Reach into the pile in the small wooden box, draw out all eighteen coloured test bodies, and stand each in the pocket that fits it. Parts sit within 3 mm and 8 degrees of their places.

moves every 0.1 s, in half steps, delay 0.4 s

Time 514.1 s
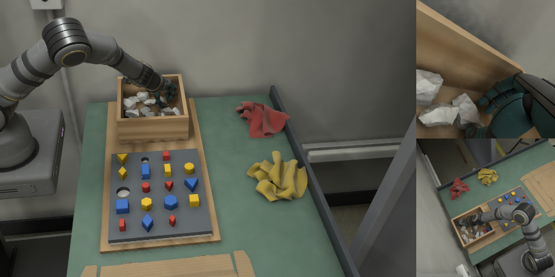C542 R473711531504600508555491583035t512514604i519562606m503560605e428615453

R499486498m501500500
R498472494
R492456490498504501500
R487450483497508503500
R481456471493520505500
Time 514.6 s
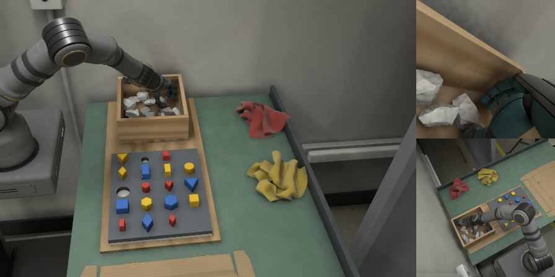C542 R473711531504600508555491583042t513512604i518567605m503566605e428615453

R473470457490532508500
R466482444488540509500
R461488438487544511500
R461492436487546511500
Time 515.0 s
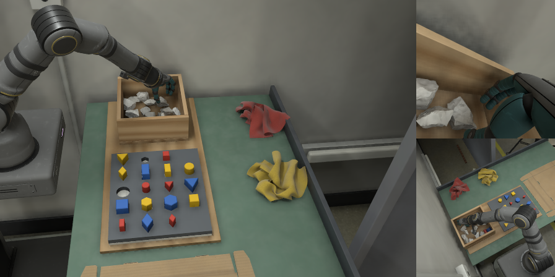C542 R472706529504600507557492582042t513512604i518567605m504566605e422610456

R461494438489546511500
R463500437489546511500
R465504436486546509500
R465508436486546509500
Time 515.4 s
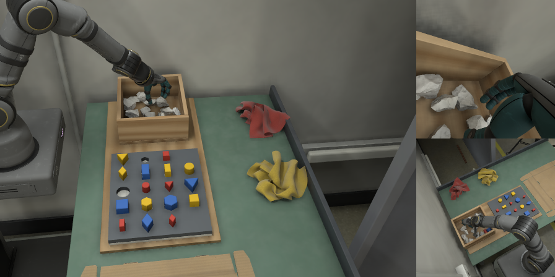C542 R466703521499600500572500569042t513512604i518567605m504566605e409602463

R467508440486544509500
R469510441488542509500
R471512445488538509500
R474510454489532506500
